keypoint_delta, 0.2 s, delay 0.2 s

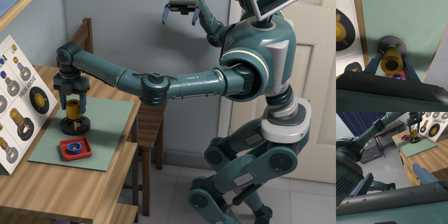R 64 867 1898, -22 38 -90, -95 11 28, 110. L -295 1002 1478, 0 100 0, 95 0 -32, 60. Base. Camera 1090, 1 56 83, 100 -2 0

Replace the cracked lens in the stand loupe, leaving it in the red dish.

R500500500 L501500500487500573510500427 B500500500
